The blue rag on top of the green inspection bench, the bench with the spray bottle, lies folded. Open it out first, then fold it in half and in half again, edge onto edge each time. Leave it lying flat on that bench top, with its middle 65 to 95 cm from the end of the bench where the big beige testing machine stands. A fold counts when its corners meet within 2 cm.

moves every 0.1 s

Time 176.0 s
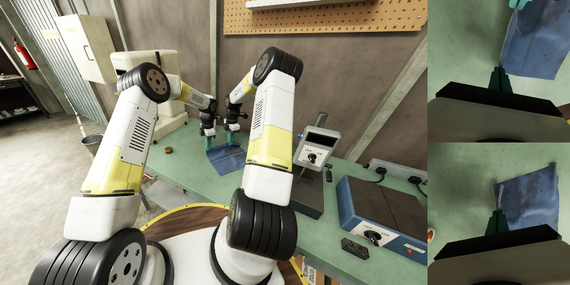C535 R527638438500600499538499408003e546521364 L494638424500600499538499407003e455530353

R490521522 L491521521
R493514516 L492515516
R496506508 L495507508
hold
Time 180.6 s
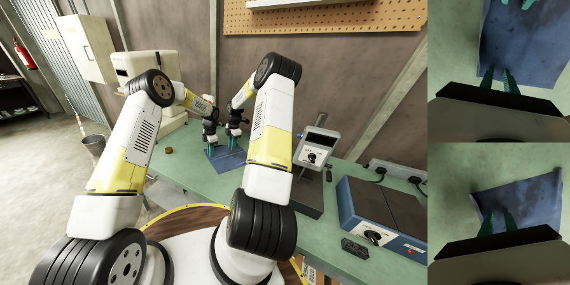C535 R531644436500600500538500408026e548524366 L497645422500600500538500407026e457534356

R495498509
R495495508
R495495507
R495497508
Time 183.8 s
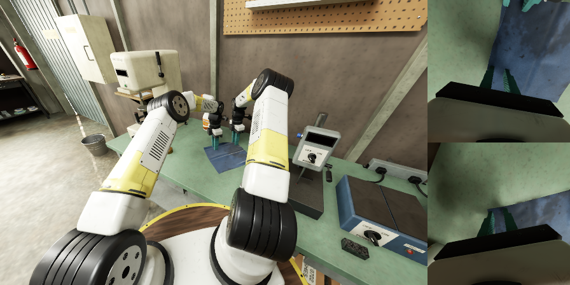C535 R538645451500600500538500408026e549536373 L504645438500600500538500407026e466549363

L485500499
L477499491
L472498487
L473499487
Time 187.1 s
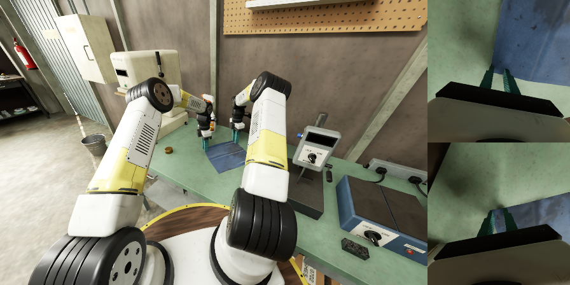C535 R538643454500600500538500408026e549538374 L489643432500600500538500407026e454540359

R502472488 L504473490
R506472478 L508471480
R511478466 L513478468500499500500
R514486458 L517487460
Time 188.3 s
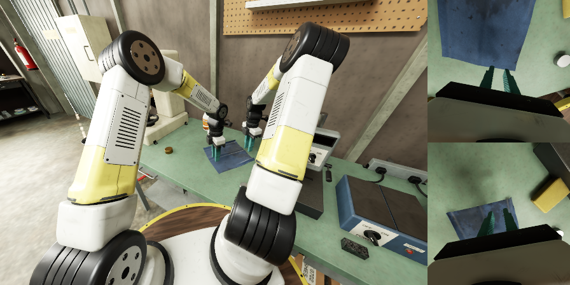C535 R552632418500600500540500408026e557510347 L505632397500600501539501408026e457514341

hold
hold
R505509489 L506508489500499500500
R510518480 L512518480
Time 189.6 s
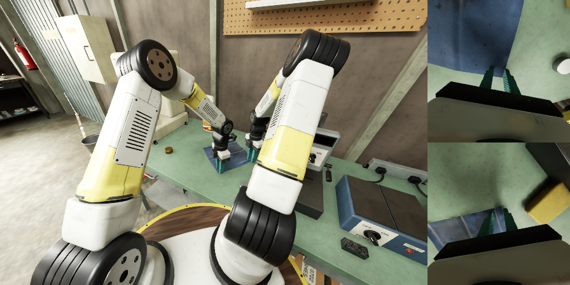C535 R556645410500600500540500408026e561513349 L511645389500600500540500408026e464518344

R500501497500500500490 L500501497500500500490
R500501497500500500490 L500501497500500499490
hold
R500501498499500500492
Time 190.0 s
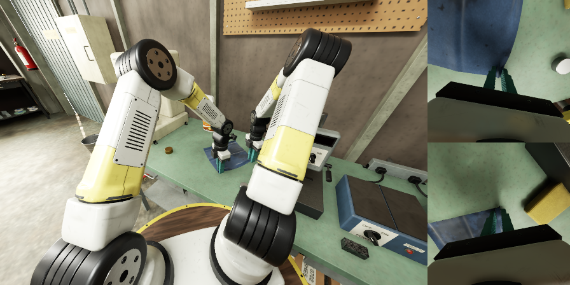C535 R556645409500600501540501408016e561512349 L511645388500600500540500408016e463518343

R500501498499500500492 L499501499500500500492
R499501498500500500492 L499501499500500500492
L499501498500500500492
hold
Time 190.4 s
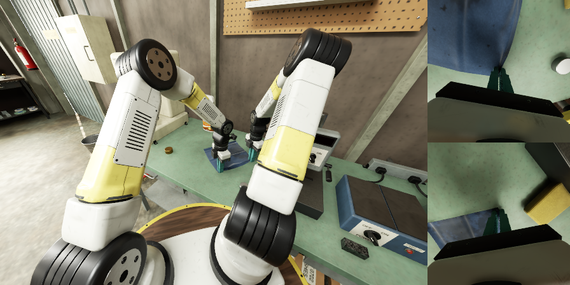C535 R556645409500600501540501408008e561512348 L511645388500600500540500408006e464518343

L499501499500500500495
hold
hold
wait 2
R499493499 L498494500
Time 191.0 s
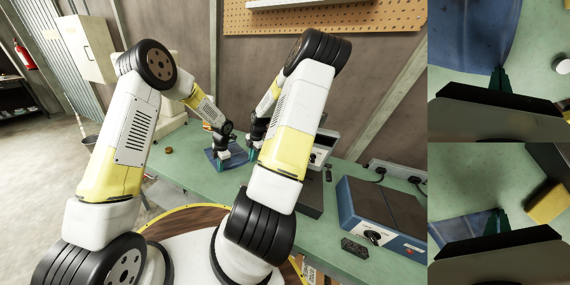C535 R556645409500600501540501408008e561512348 L511645388500600500540500408002e464518343

R498485501 L497485502
R497477505 L497477504
R496474507 L496474506
R497482504 L497483504
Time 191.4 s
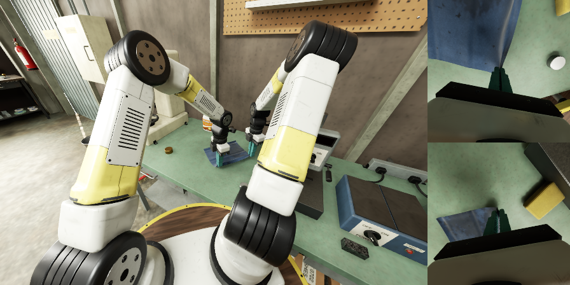C535 R555636411500600501540501408008e559509345 L510636391500600501540500408002e461514340

L499494501
hold
hold
hold
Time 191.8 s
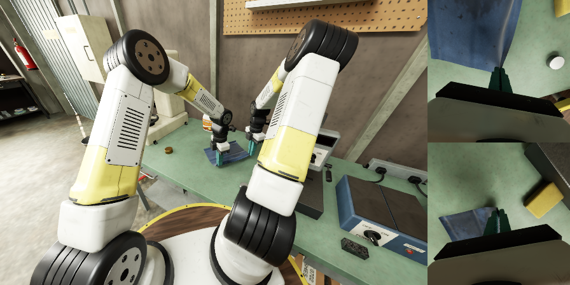C535 R555636412500600500540500408008e559509345 L510635391500600500540500408002e460514340

R496489506 L495488507
R492478515 L492478516
R489474522 L489475523
R488477526 L487478527
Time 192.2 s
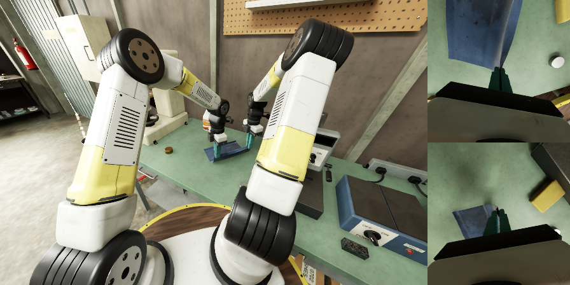C535 R552627420500600500540500408008e557509345 L506627399500600500540500408002e458514340

R486484530 L485485532
R485493532 L484493534
R485505532 L484504533
R486515530 L485515531
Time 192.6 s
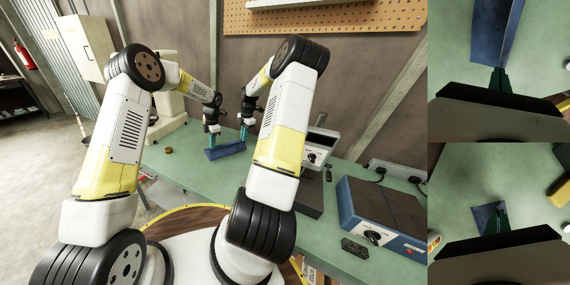C535 R546625432500600500540500408008e555515355 L500625413501600500540500408002e455520346

R487522527 L486522529
R487524526 L487525527
R489524523 L489525523
R491523518 L490523519
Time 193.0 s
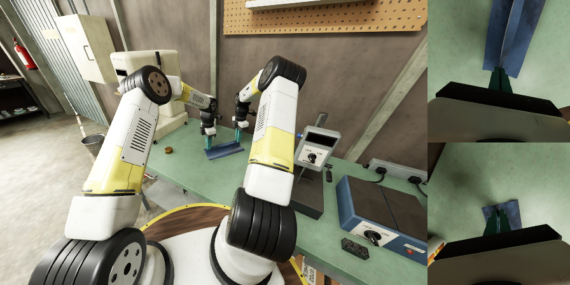C535 R541636444500600500540500408008e552527366 L495636425500600500540499408002e455531354

R493519512 L493519514
R495513508 L495514508
R498506503 L497507503
hold
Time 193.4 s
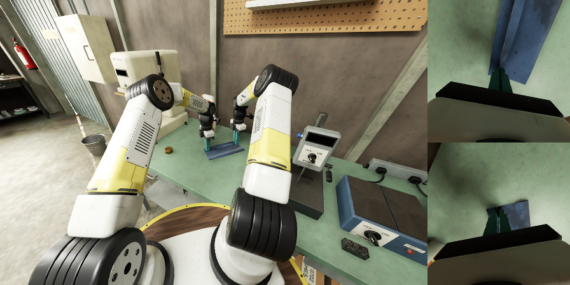C535 R539643448500600500540500408008e551533371 L493643430500600500540500408002e455537358

hold
R500499499
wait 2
R499499499500500500532 L499499499500500500538
hold
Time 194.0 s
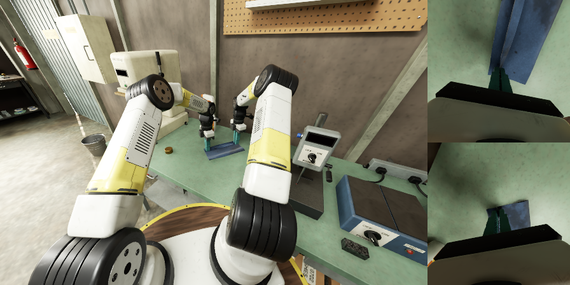C535 R539643449500600500540500408008e551533371 L493643430500600500540500408002e455537358

hold
L500499498
hold
hold
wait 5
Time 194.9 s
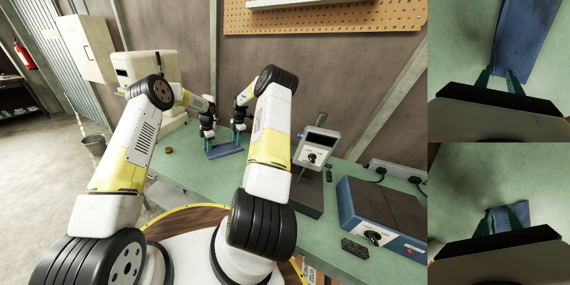C535 R539643449500600500540500408040e551533371 L493643430500600500540500408040e456537358

R487498500 L496502505
R474498501 L493504512
R467500497 L491503517
R467502493 L491501519
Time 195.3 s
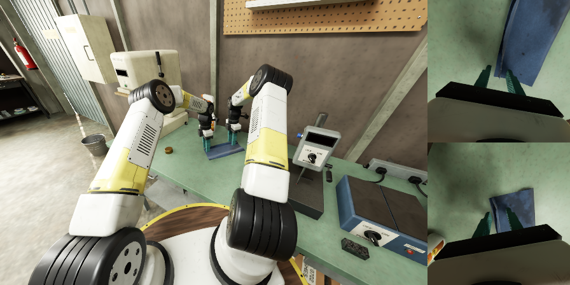C535 R530643449500600500540500408040e546532372 L491644435500600500540500408040e456542360

R474502500 L492500517
R483502510 L493501512
R490501515 L496502506
R494500516 L497502501
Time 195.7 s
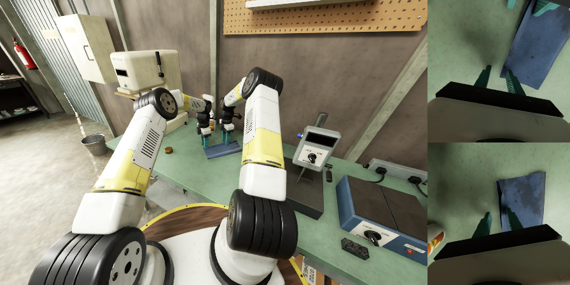C535 R522644452500600500540500408040e541536375 L488645441500600500540500408040e456548363

R506500514
R516500511
R521499509
R521498508
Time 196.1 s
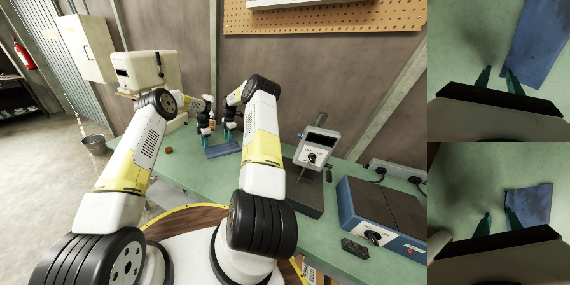C535 R527644458500600500540500408040e542541378 L488645441500600500540500408040e456548363

R520499507
R517500506
R510501503
R504501500 L499499498
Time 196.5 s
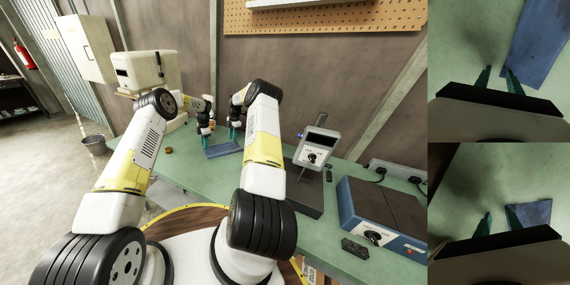C535 R535645461500600500540500408040e545544379 L488645441500600500540500408040e456548363

R501491500 L498490499
R499480500500502500500 L498480499
R498473497500510500500 L499473496500496500500
R499473492500519499500 L498472491500492500500
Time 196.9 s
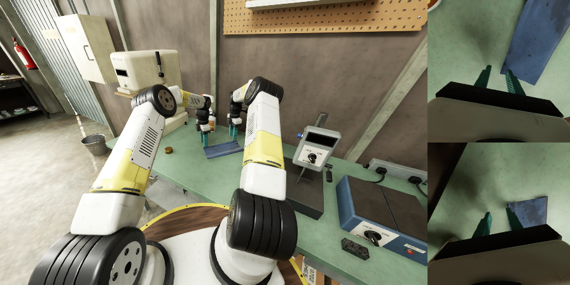C535 R535638461499600500534500406040e545541377 L487638440500600500543500410040e456544361

R499479489500525500500 L492475479500491500500
R498486487500527500500 L486479467500490500500
R499493486500526500500 L481484459500490500500
R498497486500525500500 L477487456500490500500
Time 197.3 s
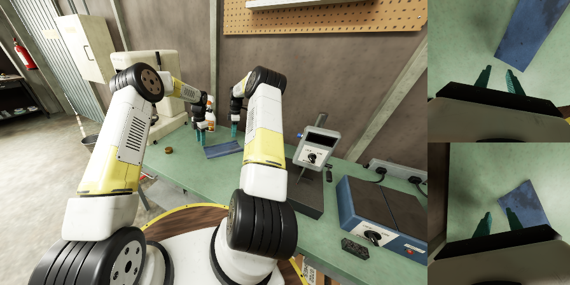C535 R534632457500600500500500400040e543533373 L483629430500600501554500416040e449527352

R498499486500525500500 L477488456499490500500
R498499486500524500500 L477489455499490500500
R499499486500524500500 L477490455499491500500
R499499486500524500500 L477489455499491500500
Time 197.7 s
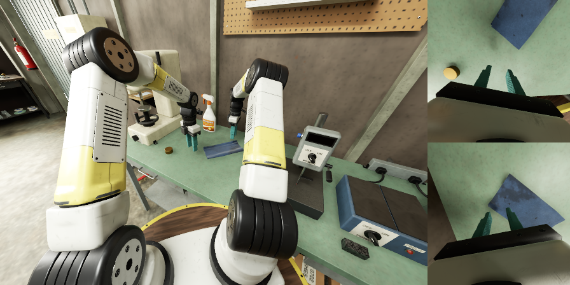C535 R534632451500600500462500407040e541527369 L473625411500600501566500425040e442511337

R498499486500524500500 L477489455499490500500
R498499486500525500500 L477489455499491500500
R498499487500524500500 L477489456500491500500
R499499487500523500500 L478489457500491500500
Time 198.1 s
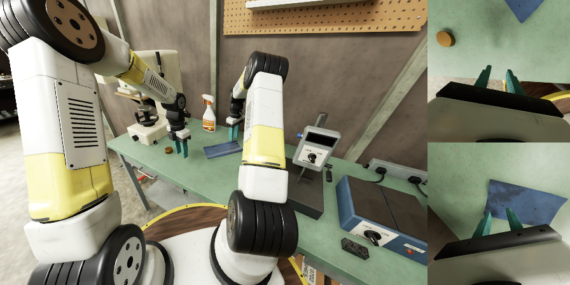C535 R534632445500600500427500432040e539522366 L462620389500600501578501437040e438500321

R499499487500522500500 L480490460499492500500
R498499489500519500500 L482492466499493500500
R499499492500514500500 L486494473499494500500
R499500493500510500500 L490495480499495500500
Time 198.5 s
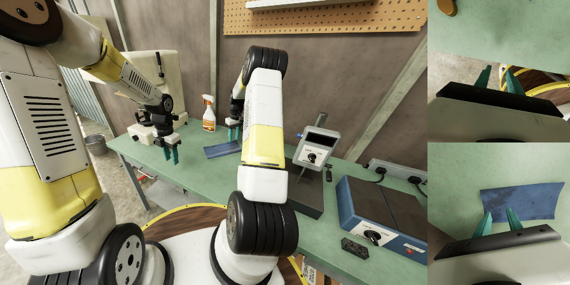C535 R533632441500600500410500456040e537519364 L454616374500600500584500446040e435494307

R500499496500506500500 L495497489
hold
hold
hold
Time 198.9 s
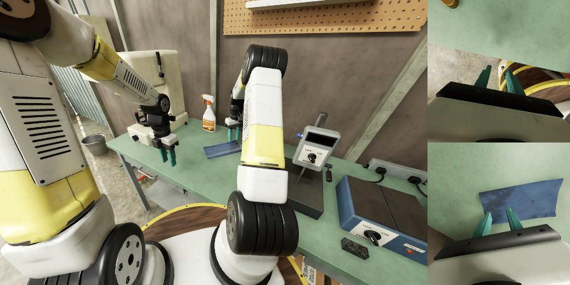C535 R533632440500600500408500460040e536519364 L453616372500600500585500448040e435493304

R508509502500502500491
R517519505500505500500
R517524505500505500500
R512523503500503500500
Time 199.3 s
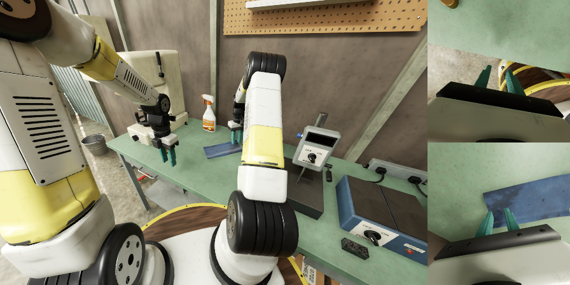C535 R538638442500600500406500465031e538523367 L453616372500600500585500448040e435493304

R507519501500502500500
R502514500
R500507499
hold
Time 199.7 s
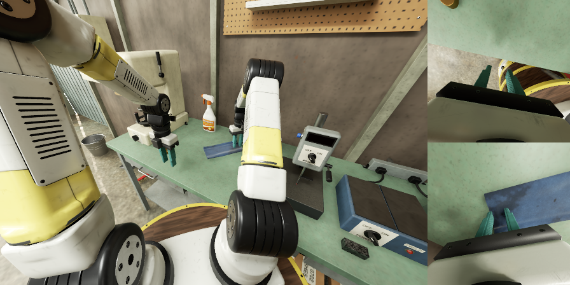C535 R541645443500600500406500467031e539527370 L453616372500600500585500448040e435493305

hold
R500501499500500500490
R501500499500500500490
R501500499500500500490
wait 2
